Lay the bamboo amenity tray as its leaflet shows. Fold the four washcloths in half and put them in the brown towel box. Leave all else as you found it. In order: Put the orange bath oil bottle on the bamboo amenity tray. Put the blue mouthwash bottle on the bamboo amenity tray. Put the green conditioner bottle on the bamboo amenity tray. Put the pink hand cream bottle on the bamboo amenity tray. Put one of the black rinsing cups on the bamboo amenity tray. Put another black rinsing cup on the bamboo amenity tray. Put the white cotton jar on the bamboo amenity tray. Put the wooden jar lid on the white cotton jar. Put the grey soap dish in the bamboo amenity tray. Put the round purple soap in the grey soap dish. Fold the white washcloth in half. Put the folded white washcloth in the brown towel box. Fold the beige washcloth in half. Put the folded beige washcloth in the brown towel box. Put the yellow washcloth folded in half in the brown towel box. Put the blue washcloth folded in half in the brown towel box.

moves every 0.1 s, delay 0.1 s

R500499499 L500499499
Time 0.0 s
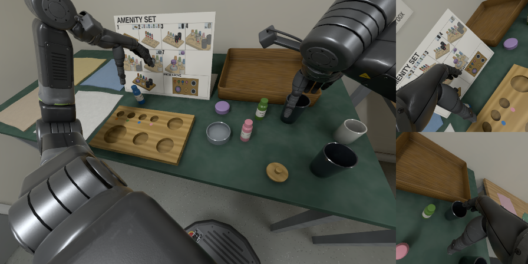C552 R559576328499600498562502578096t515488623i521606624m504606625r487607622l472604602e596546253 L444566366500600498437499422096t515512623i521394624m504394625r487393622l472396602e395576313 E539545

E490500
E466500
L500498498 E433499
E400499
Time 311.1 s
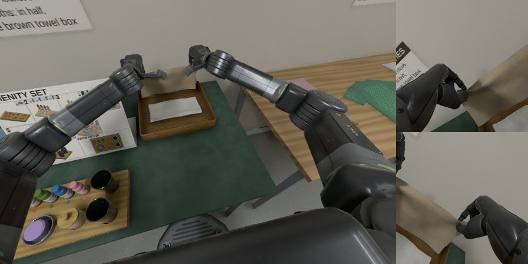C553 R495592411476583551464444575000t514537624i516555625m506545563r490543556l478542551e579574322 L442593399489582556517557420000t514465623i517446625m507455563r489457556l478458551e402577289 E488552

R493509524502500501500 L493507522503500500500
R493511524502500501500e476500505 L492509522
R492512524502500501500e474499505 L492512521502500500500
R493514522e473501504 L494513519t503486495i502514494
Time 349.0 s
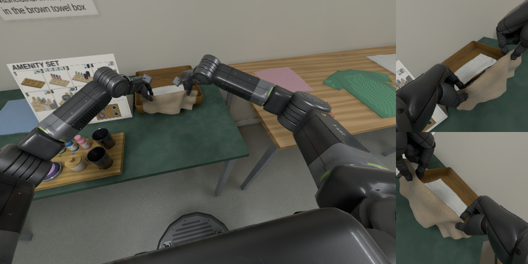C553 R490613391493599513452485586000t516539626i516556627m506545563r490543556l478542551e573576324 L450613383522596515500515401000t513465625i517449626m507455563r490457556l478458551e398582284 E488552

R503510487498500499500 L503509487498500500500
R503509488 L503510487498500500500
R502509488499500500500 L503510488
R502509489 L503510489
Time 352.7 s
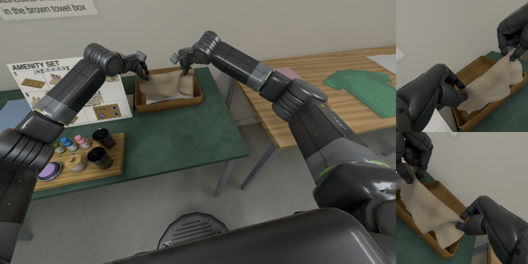C553 R487595406487596524453473584000t516539626i516556627m506545563r490543556l478542551e566568327 L447595398522593528500528404000t513465625i517448626m507455563r490457556l478458551e402575291 E488552

R495502514 L496502514
R496504512501500500500 L497504511
R498505510 L497506509
R498507508 L498506508
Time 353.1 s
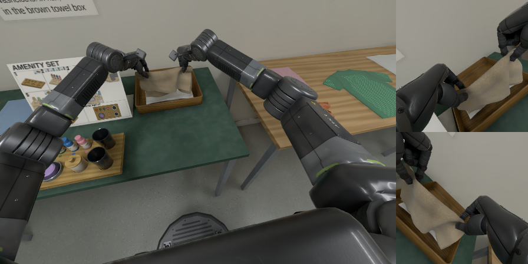C553 R485596413487596525453472584000t516539626i516556627m506545563r490543556l478542551e561567328 L445597404522593528500529404000t513465625i517448626m507455563r490457556l478458551e407573294 E488552

R498508507 L499505507
R499506505 L500504505501499500500
R500504503 L500504503
R500502501
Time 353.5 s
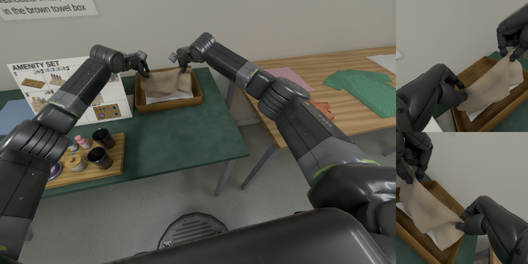C553 R484600416487596525453472584000t516539626i516556627m506545563r490543556l478542551e557568328 L444599408522593529501530405000t513465625i517448626m507455563r490457556l478458551e410574295 E488552

hold
hold
L500499499
hold
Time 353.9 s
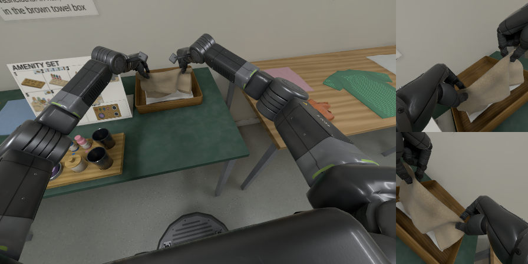C553 R484600417487596525453472584000t516539626i516556627m506545563r490543556l478542551e556568328 L444600408522593529501530405000t513465625i517448626m507455563r490457556l478458551e410574295 E488552

hold
hold
hold
hold
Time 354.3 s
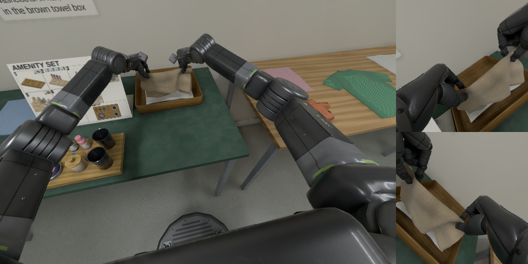C553 R484601417487596525453472584000t516539626i516556627m506545563r490543556l478542551e556568328 L444600408522593529501530405000t513465625i517448626m507455563r490457556l478458551e410574295 E488552

hold
hold
hold
hold
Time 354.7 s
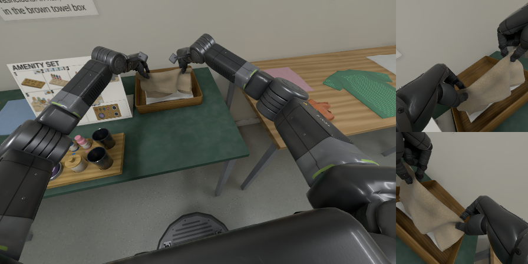C553 R484600417487596525453472584000t516539626i516556627m506545563r490543556l478542551e556568328 L444600408522593529501530405000t513465625i517448626m507455563r490457556l478458551e410574295 E488552

hold
hold
hold
hold
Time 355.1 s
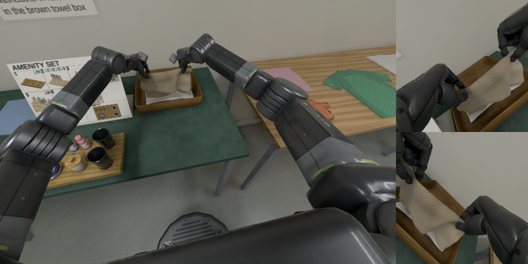C553 R484600417487596525453472584000t516539626i516556627m506545563r490543556l478542551e556568328 L444600408522593529501530405000t513465625i517448626m507455563r490457556l478458551e410574295 E488552

R501501496 L501501496
R501504494 L502504494
R501506492499500500500 L502506492499500500500
R502505491 L502506491498500500500
